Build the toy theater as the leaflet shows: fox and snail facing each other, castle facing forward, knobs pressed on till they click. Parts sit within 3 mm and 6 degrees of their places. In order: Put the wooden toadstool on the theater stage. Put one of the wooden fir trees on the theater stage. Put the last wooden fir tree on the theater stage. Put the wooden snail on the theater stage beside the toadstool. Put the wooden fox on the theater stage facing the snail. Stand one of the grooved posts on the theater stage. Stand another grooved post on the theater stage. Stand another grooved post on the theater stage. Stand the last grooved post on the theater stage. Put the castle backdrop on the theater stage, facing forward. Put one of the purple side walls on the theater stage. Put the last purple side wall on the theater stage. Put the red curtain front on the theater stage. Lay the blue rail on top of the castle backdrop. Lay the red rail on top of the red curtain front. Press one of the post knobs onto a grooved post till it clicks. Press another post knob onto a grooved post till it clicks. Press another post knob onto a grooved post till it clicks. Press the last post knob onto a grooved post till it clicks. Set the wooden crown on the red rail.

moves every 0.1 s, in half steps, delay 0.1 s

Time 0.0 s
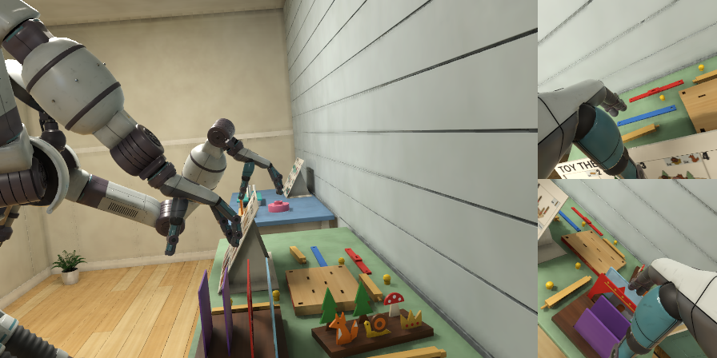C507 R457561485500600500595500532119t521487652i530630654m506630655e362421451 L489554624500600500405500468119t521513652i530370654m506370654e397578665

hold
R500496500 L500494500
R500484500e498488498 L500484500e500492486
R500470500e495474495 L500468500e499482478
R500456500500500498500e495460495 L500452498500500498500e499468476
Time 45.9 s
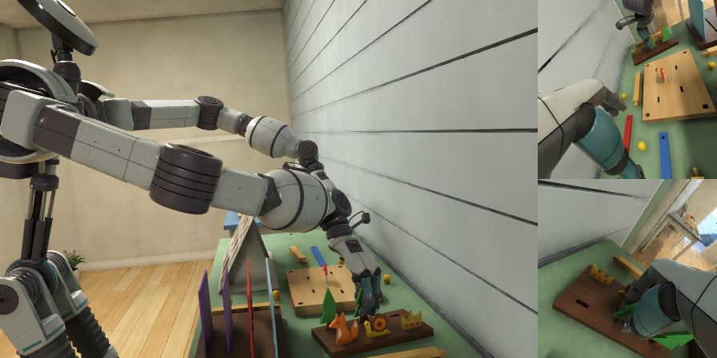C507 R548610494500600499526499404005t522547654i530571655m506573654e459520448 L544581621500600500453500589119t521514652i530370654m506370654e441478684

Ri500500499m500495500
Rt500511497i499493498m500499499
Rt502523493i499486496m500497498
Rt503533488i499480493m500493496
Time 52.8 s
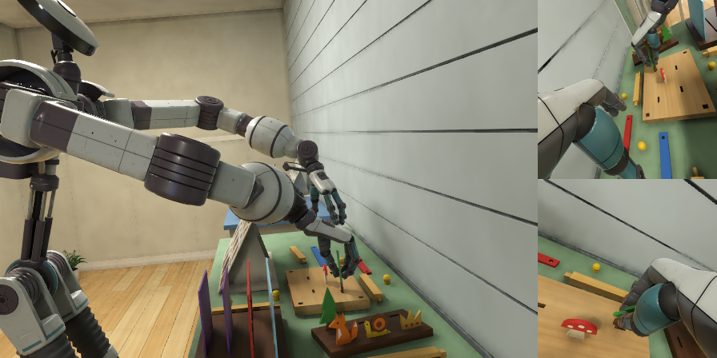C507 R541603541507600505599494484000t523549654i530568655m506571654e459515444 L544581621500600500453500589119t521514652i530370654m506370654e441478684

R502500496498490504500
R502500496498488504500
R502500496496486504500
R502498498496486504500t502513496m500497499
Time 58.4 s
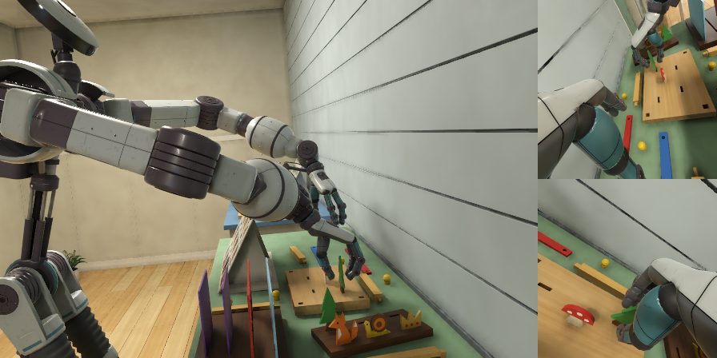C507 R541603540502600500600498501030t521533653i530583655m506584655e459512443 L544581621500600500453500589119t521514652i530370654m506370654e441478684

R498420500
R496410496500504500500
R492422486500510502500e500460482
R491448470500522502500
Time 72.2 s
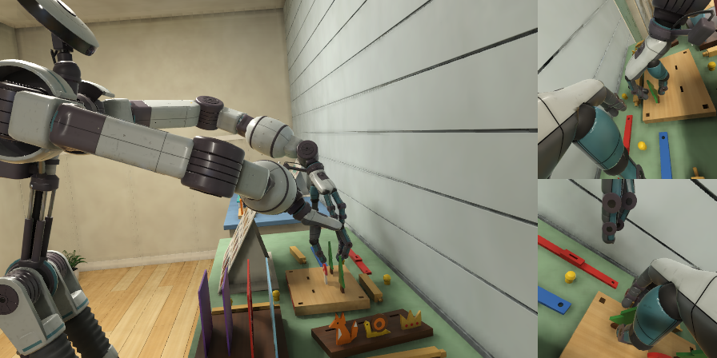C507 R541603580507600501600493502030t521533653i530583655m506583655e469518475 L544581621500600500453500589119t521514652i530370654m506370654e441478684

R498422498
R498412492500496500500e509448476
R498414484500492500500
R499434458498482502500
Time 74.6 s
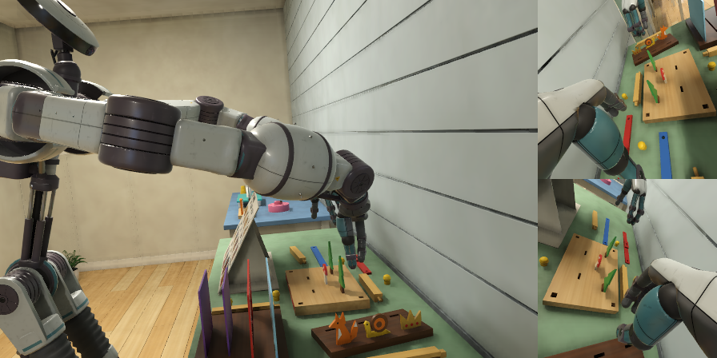C507 R545583504501600501531499595030t521533653i530583655m506583655e448499421 L544581621500600500453500589119t521514652i530370654m506370654e441478684

R515512442498462500500e515516524
R517514442498464502500
R519512442498464502500
R516514440498464502500
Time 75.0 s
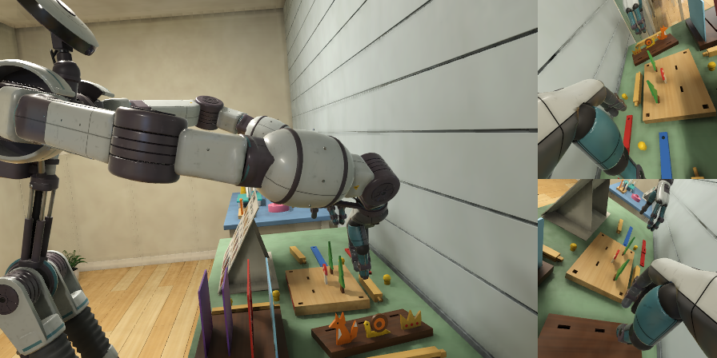C507 R548586491501600500505500600030t521533653i530583655m506583655e450503424 L544581621500600500453500589119t521514652i530370654m506370654e441478683

R515516442498464500500
R513528448498466500500e529510547
R509542456498468500500
R505558472496478500500
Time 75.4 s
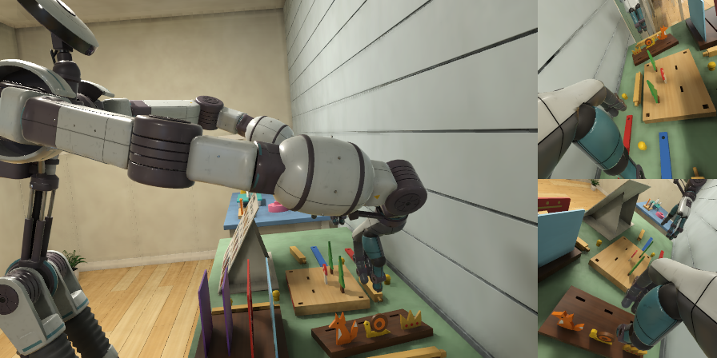C507 R551590480501600502480499598030t521533653i530583655m506583655e455506432 L544581621500600500453500589119t521514652i530370654m506370654e441478683

R502566488
R500566498
R500562500
R502550500498500500500
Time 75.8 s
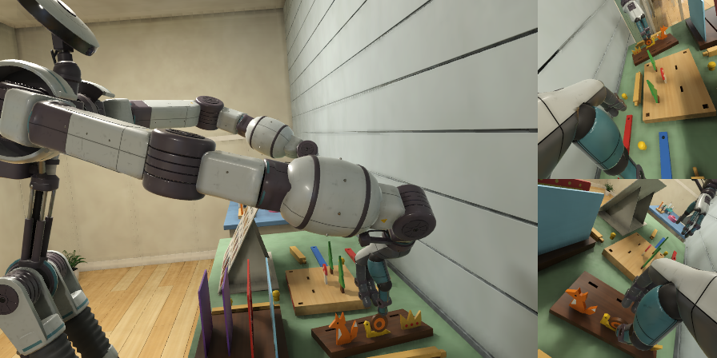C507 R551603478501600501474500596030t521533653i530583655m506583655e458512441 L544581621500600500453500589119t521514652i530370654m506370654e441478684

R500544500
R502532500
R500526500
R500514500
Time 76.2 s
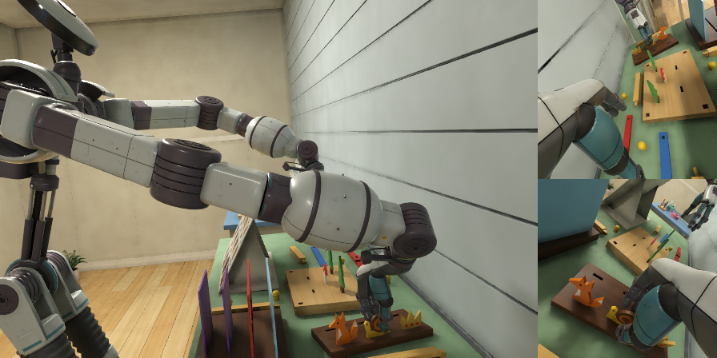C507 R551611477500600500474500596030t521533653i530583655m506583655e460517447 L544581621500600500453500589119t521514652i530370654m506370654e441478684

R500506500
hold
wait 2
Rt500502500i500496500m499497500e502492500
R498500502t500504500i500494500m499495500
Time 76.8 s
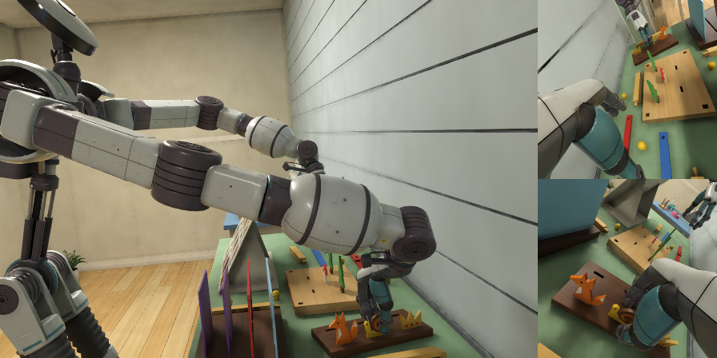C507 R551612477500600500474500596030t521533653i530583655m506583655e460518448 L544581621500600500453500589119t521514652i530370654m506370654e441478684

Rt500504500i500494500m500495500
Rt500504500i500494500m500495500
R500502500t500503500i500494500m500495500
Rt500503500i500494500m500495500
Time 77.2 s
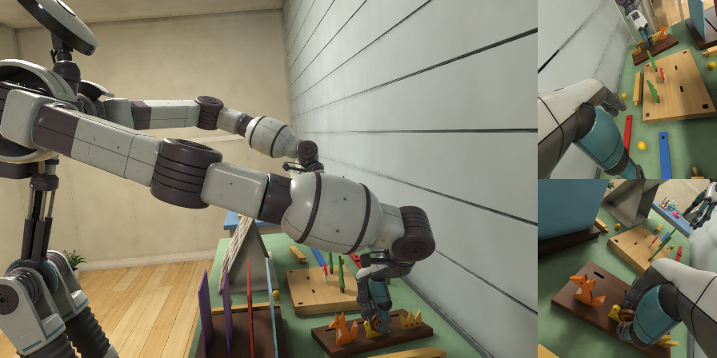C507 R551612478500600500474500596020t521537653i530577655m506578655e460517448 L544581621500600500453500589119t521514652i530370654m506370654e441478683

Rt500504501i500493500m500495500
Rt500504500i500493499m500495500
Rt500505500i500493499m500495500
Rt500506500m500494500
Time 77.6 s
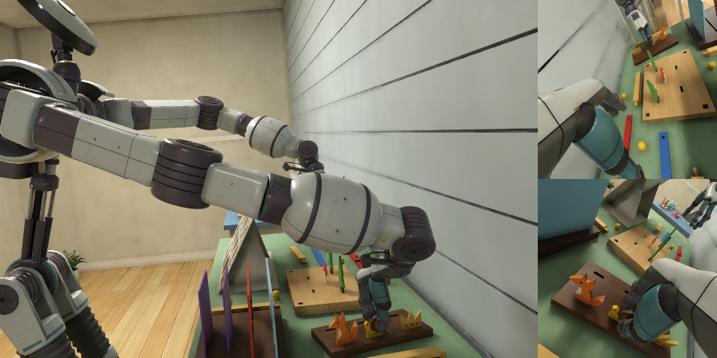C507 R551612478500600500474500596008t521541654i530568655m506571655e460518448 L544581621500600500453500589119t521514652i530370654m506370654e441478683

Rt500501500i500499500m500498500
Rt500504498i500497498m500500499
Rt501509496i499494497m500499498
Rt501512496i499492497m500498498
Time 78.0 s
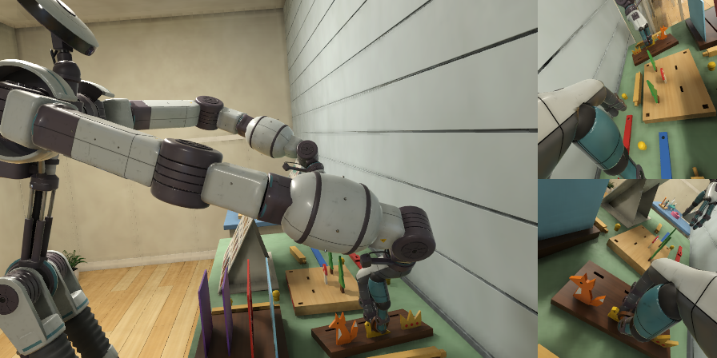C507 R551612478500600500474500596004t521543654i530566655m506568655e460518448 L544581621500600500453500589119t521514652i530370654m506370654e441478683

hold
Rm501497499
hold
R500496498
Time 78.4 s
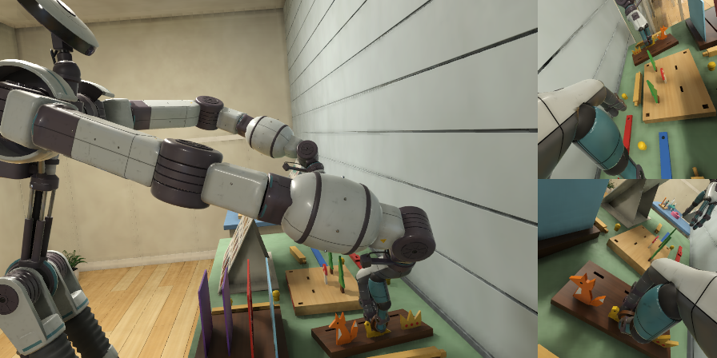C507 R551612478500600500474500596002t521545653i529566654m506568654e460518448 L544581621500600500453500589119t521514652i530370654m506370654e441478683

R502486498
R502470496
R500454498
R498438500500498500500
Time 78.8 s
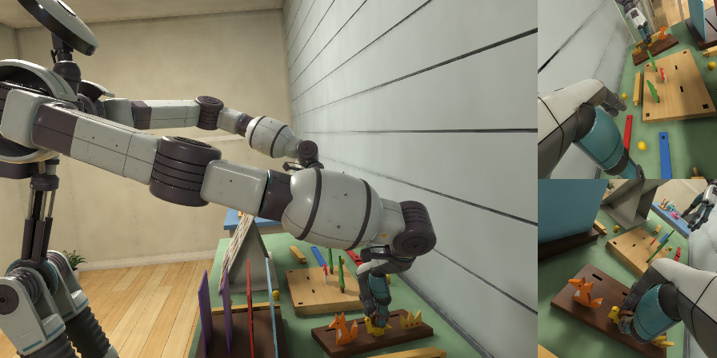C507 R551608477500600500474500597002t521545653i529566654m506568654e460516446 L544581621500600500453500589119t521514652i530370654m506370654e441478683

R496424506
R489426522500492500500e493458464
R475440545500484500500
R466458565500476502500
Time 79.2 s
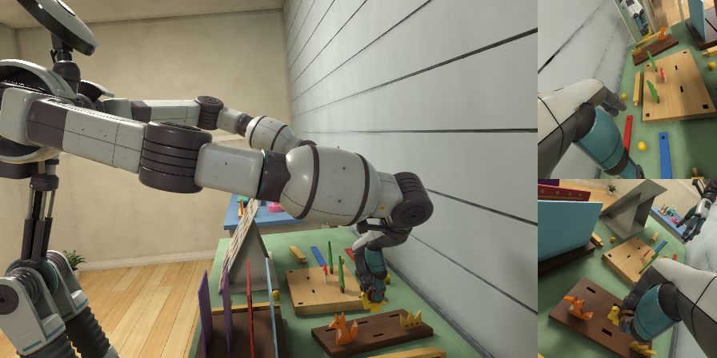C507 R549594480501600499470501595002t521545653i529566654m506568654e458509438 L544581621500600500453500589119t521514652i530370654m506370654e441478683

R458472575502470502500
R454482581502468502500e508488508
R450486581500468502500
R450484583500468502500
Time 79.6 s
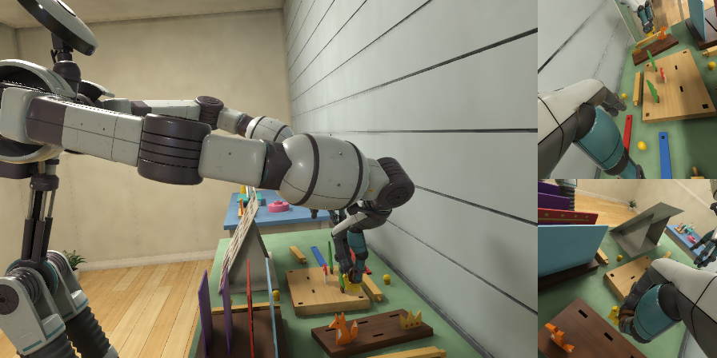C507 R541589495501600500451501587002t521545653i529566654m506568654e458506437 L544581621500600500453500589119t521514652i530370654m506370654e441478683

R452484583500468502500
R454484587502468502500e517494528
R458486587500468502500
R460488589500466502500
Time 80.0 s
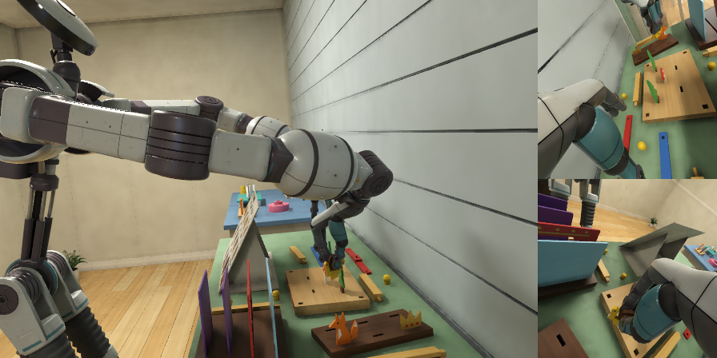C507 R531585512501600500433500574002t521545653i529566654m506568654e460504440 L544581621500600500453500589119t521514652i530370654m506370654e441478683

R462492591500464502500e525500553
R466494589500464500500
R472498585500464500500
R480500579500464502500e528500573
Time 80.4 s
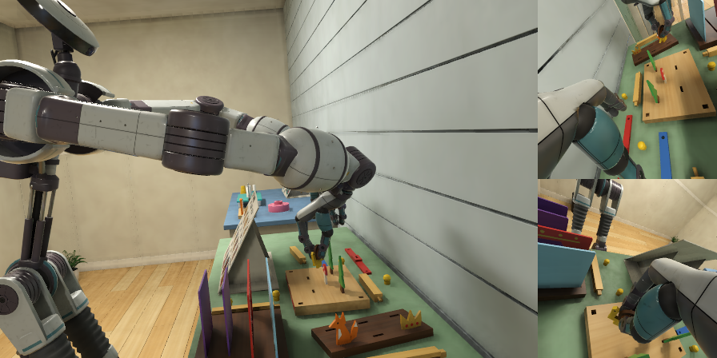C507 R524584530501600500417501556002t521545653i529566654m506568654e465504450 L544581621500600500453500589119t521514652i530370654m506370654e441478684

R490500576500464502500
R496498574500464500500
R494498576500464500500e522496587
R492498576500464500500
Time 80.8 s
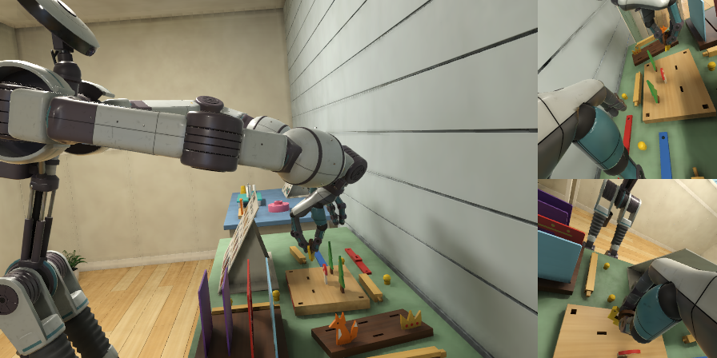C507 R522584545500600501406500533002t521545653i529566654m506568654e471504466 L544581621500600500453500589119t521514652i530370654m506370654e441478684

R492500574500464498500t502510497i500492497
R492508570500464498500
R492516570498466500500e508502594
R496530562498472500500
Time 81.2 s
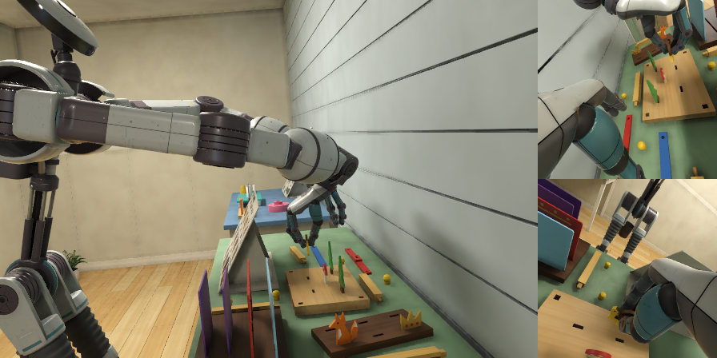C507 R520585560500600501400500508002t521544653i530566654m506568654e474504483 L544581621500600500453500589119t521514652i530370654m506370654e441478684

R499548548500480498500
R503560528500490498500
R504558516
R506548510
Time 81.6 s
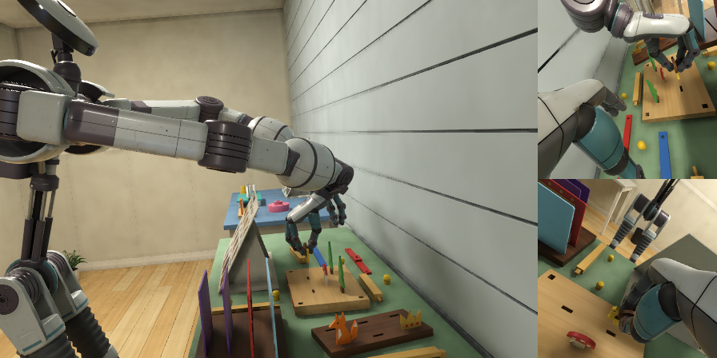C507 R520594569500600501400500496002t521544653i530566654m506568654e474508499 L544581621500600500453500589119t521514652i530370654m506370654e441478684

R502544508e493518530
R500536508
R500526506
R500520502
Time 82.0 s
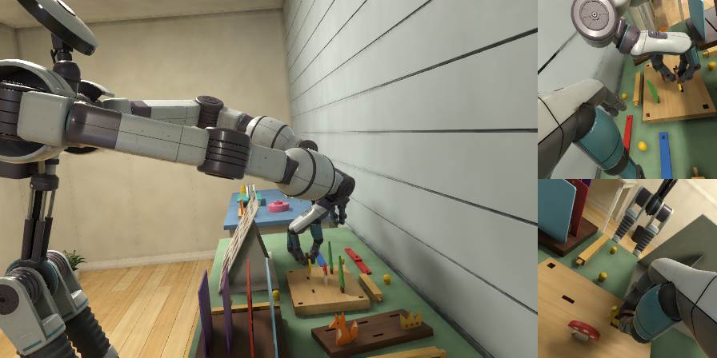C507 R521602571500600500400500496002t521544653i530566654m506568654e472512505 L544581621500600500453500589119t521514652i530370654m506370654e441478683

hold
hold
hold
hold
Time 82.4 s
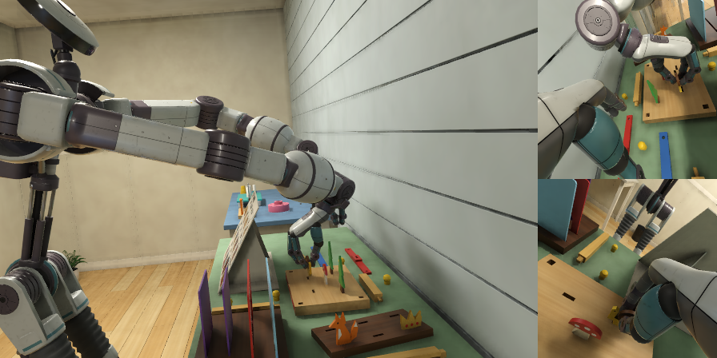C507 R521604571501600501400501496002t521544653i530566654m506568654e471514506 L544581621500600500453500589119t521514652i530370654m506370654e441478683

R498502502498502502500
R498504504498504504500
R496508506496506504500
R496508506496506504500
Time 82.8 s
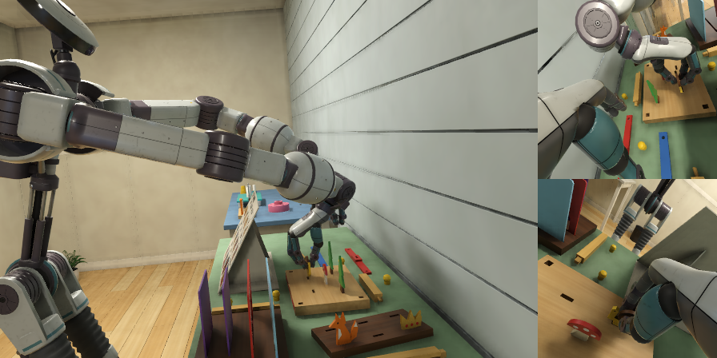C507 R521605571499600500400499498002t521544653i530566654m506568654e471514508 L544581621500600500453500589119t521514652i530370654m506370654e441478683

R496506502498504504500
R496504502498502504500t503509498m499498499
hold
hold
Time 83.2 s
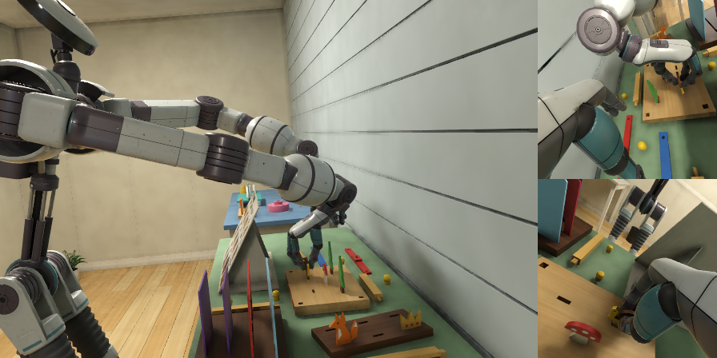C507 R520606572496600498400496501002t522544653i530566654m506568654e470516511 L544581621500600500453500589119t521514652i530370654m506370654e441478683

hold
hold
R502502498500502498500
R504502498
R504502498500500498500
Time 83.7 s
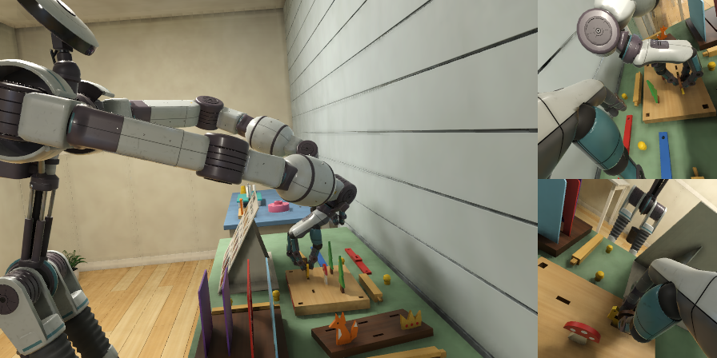C507 R520606572496600497400496501002t522544653i530566654m505568654e470516511 L544581621500600500453500589119t521514652i530370654m506370654e441478683

R502500500500500498500
R500502500
hold
R498504500
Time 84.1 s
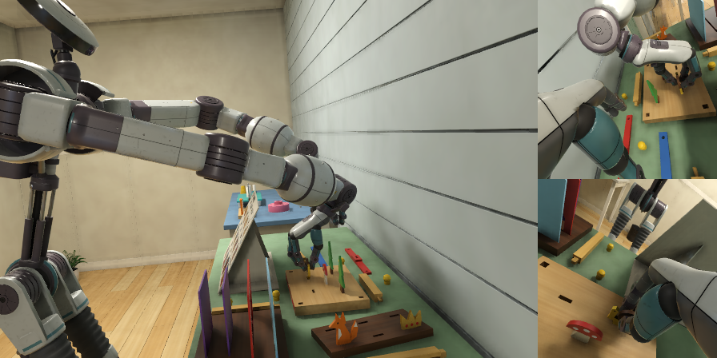C507 R521606571498600497400498502002t522544653i530566654m505568654e470516510 L544581621500600500453500589119t521514652i530370654m506370654e441478683

R500504500
R500504500
R502506500
R500500500
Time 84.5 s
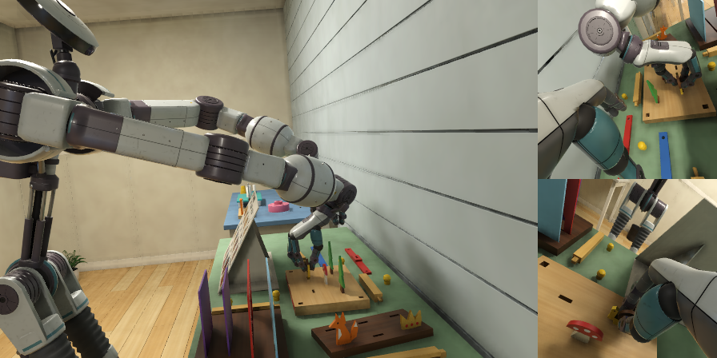C507 R520607571498600497400498502002t522544653i530566654m505568654e470516511 L544581621500600500453500589119t521514652i530370654m506370654e441478683

Rt501510497m501499500
hold
hold
hold
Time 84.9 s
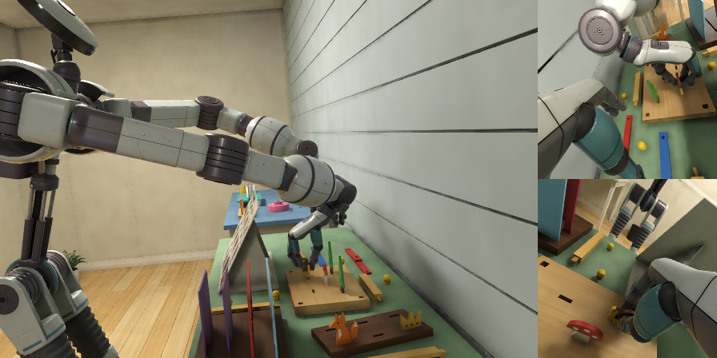C507 R520607571498600497400498502002t522544653i530565654m506568654e470516510 L544581621500600500453500589119t521514652i530370654m506370654e441478683

hold
hold
hold
R500502502
hold
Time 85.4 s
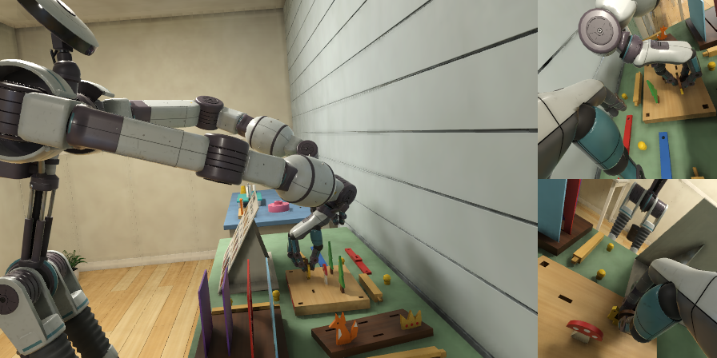C507 R520607571498600497400498502002t522544653i530565654m506568655e470516510 L544581621500600500453500589119t521514652i530370654m506370654e441478683

hold
R498502502
hold
R498502500
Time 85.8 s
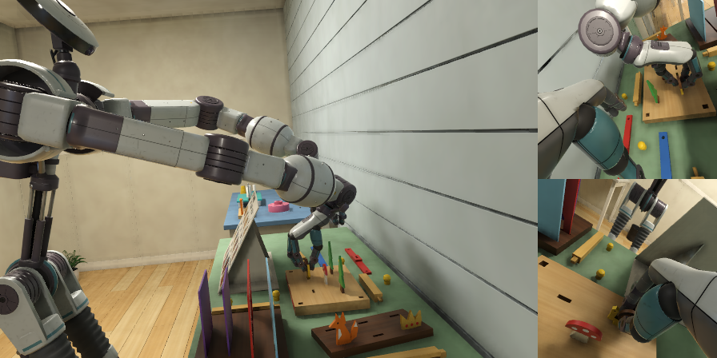C507 R520607572498600497400498502002t522545653i530566654m506568655e470516511 L544581621500600500453500589119t521514652i530370654m506370654e441478683

hold
hold
hold
R498500500
Rm500497499
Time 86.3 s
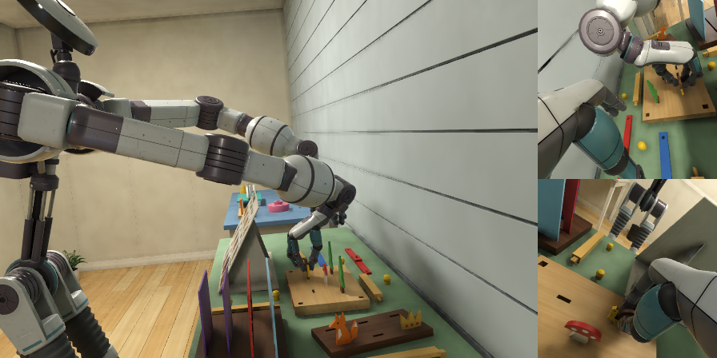C507 R520607572498600497400498502002t522545653i530566654m506568655e470516510 L544581621500600500453500589119t521514652i530370654m506370654e441478683

R500502500
hold
hold
R502500500
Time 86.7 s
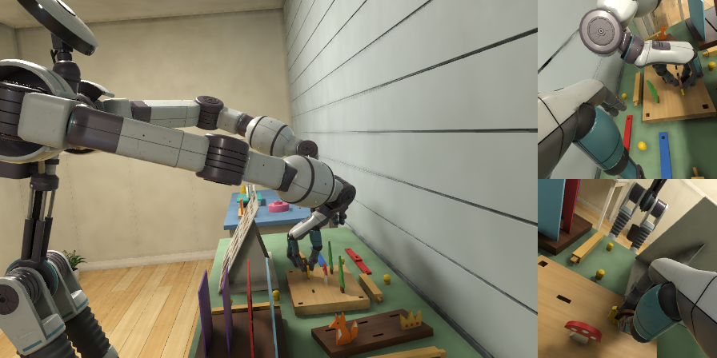C507 R520607572498600497400498502002t522545653i530566654m506568655e470516510 L544581621500600500453500589119t521514652i530370654m506370654e441478683

hold
R502502500
hold
hold
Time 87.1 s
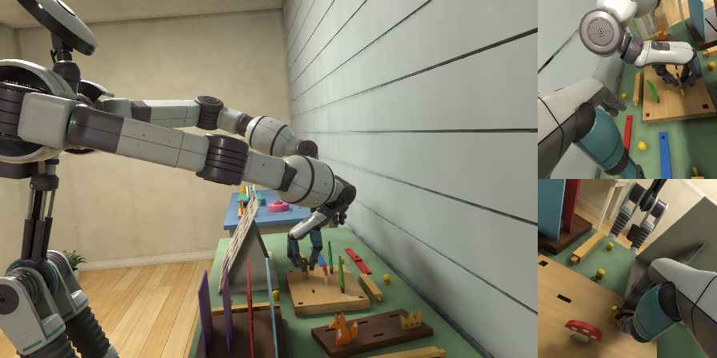C507 R520607572498600497400498502002t522545653i530566654m506568655e470516511 L544581621500600500453500589119t521514652i530370654m506370654e441478683

hold
R500502500
R502504498
R502506498
R502506498
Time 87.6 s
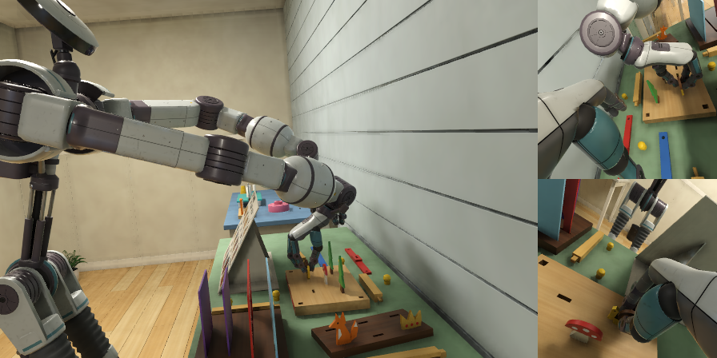C507 R520608572498600497400498502002t522545653i530566654m506568655e470517511 L544581621500600500453500589119t521514652i530370654m506370654e441478683

R500508500
R500508500
R500508500
R500506500
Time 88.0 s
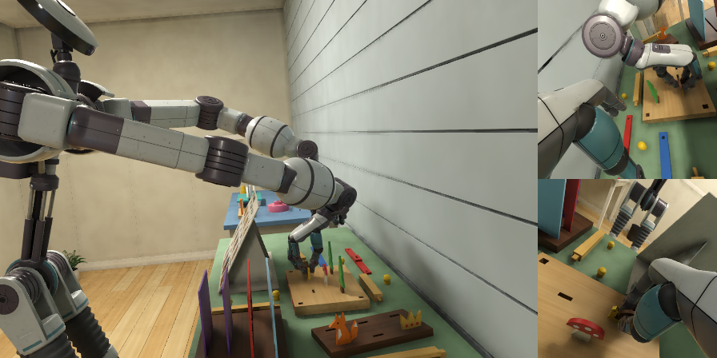C507 R520609572498600497400498502002t522545653i530566654m506568655e470518512 L544581621500600500453500589119t521514652i530370654m506370654e441478683

R500506500
R500506500
hold
R500500500
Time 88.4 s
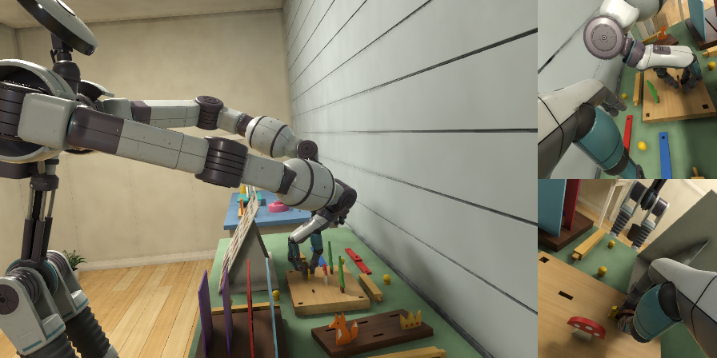C507 R520610571498600497400498502002t522545653i530566654m506568655e469518513 L544581621500600500453500589119t521514652i530370654m506370654e441478683

hold
Rt501509497m500497498
hold
hold
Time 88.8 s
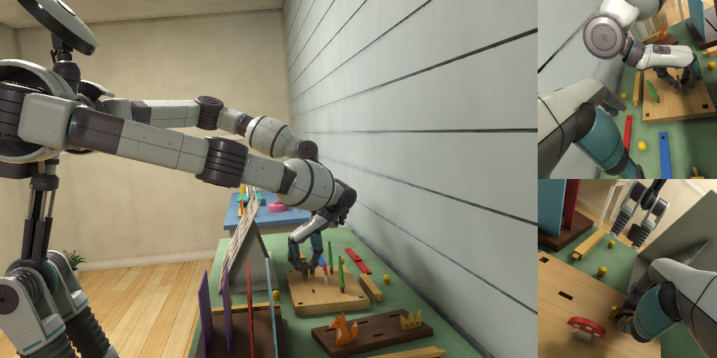C507 R520610571498600497400498502002t522545653i530566654m506568655e469518512 L544581621500600500453500589119t521514652i530370654m506370654e441478683

hold
Rt500507498i500494498m500498499
Rt500502500i500498500m500499500
Rt500499500i500501500m500501500
hold
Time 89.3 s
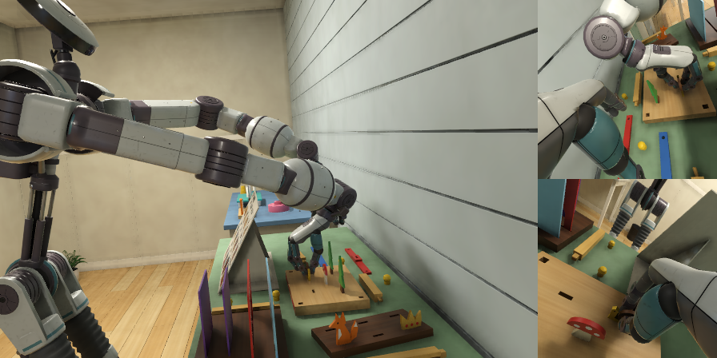C507 R520610571498600497400498502003t521544653i530566655m506568654e469518512 L544581621500600500453500589119t521514652i530370654m506370654e441478683

Rt500499500i500501500m500501500
Ri500501500m500501500
Rt500497500i500503500m500503500
Rt500494500i500509500m500508500
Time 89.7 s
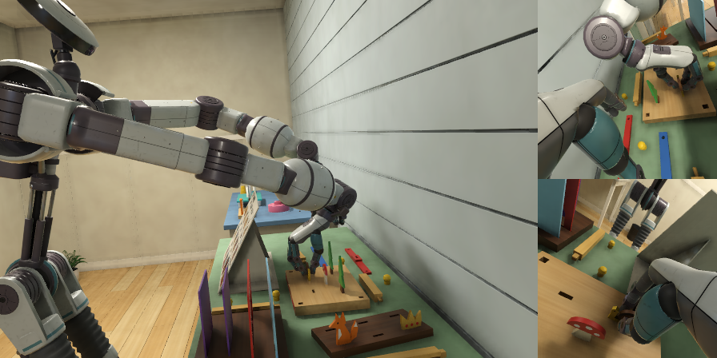C507 R520610571498600497400498502006t521542653i530567655m506569654e469518512 L544581621500600500453500589119t521514652i530370654m506370654e441478683

Rt500491500i500513500m500511500
hold
Rt500497500
Rt500501500
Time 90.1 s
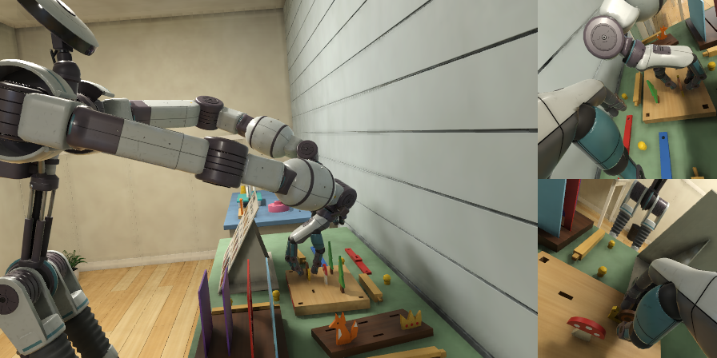C507 R520610571498600497400498502025t521534653i530579655m506580654e469518512 L544581621500600500453500589119t521514652i530370654m506370654e441478683

Rt500501500
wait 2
R500492500
R500480500
R502466498
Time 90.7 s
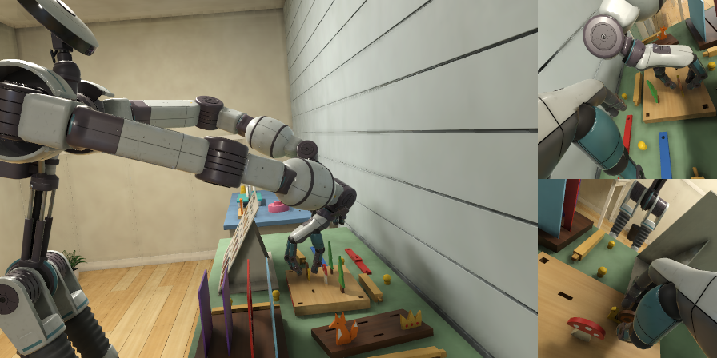C507 R520609572498600497400498502026t521535653i530581655m506581654e470518512 L544581621500600500453500589119t521514652i530370654m506370654e441478683

R502456496
R500440500
R500426500e515462468
R502426482502510500500
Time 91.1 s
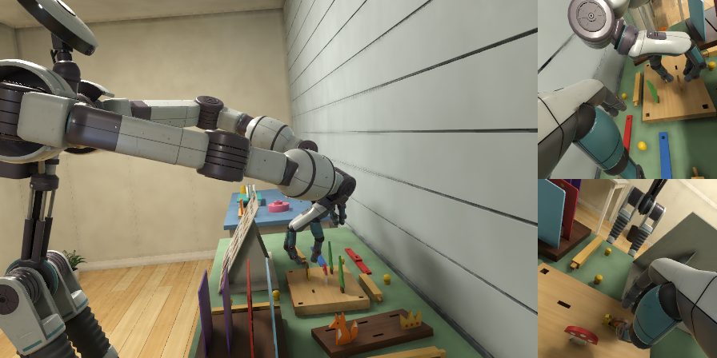C507 R520599571498600497400498502026t521535653i530581655m506581654e471514507 L544581621500600500453500589119t521514652i530370654m506370654e441478683

R501438458502520500500
R504464432502528500500
R506482420502532500500e495492396
R506494414502536502500
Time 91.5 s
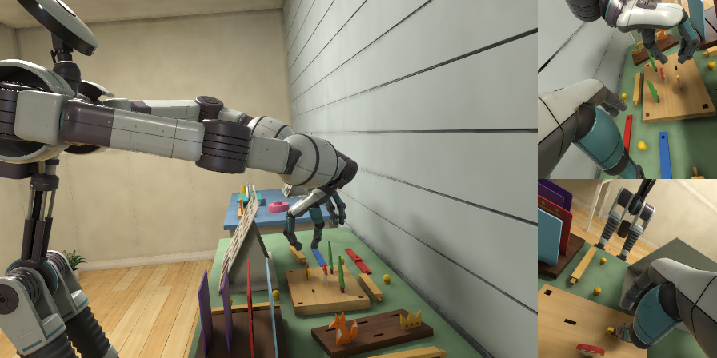C507 R521588562499600498401500515026t521535653i530581655m506581654e474508492 L544581621500600500453500589119t521514652i530370654m506370654e441478684

R504492414502536502500
R504494412502536500500e481498390
R506492410502536500500
R512488408502536500500
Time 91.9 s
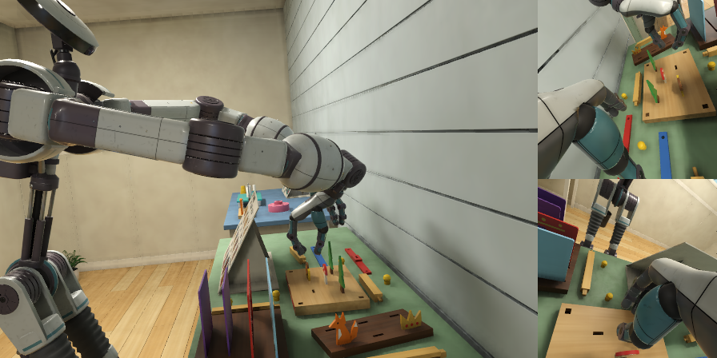C507 R522587545499600499408500539026t521535653i530581655m506581654e471508470 L544581621500600500453500589119t521514652i530370654m506370654e441478683

R510494408502536500500e468496405
R512498408502536500500
R512498408502534498500
R514502408502534500500e464496421
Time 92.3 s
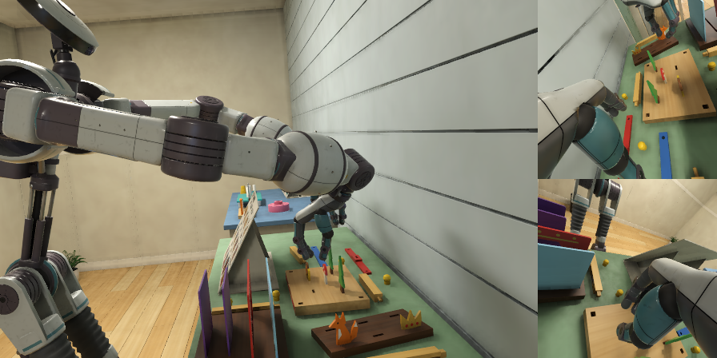C507 R524585527500600500421500561026t521535653i530581655m506581654e464506450 L544581621500600500453500589119t521514652i530370654m506370654e441478683

R512506410500532500500
R514508408500532500500
R512510408500530500500
R510512404500532500500e458498439
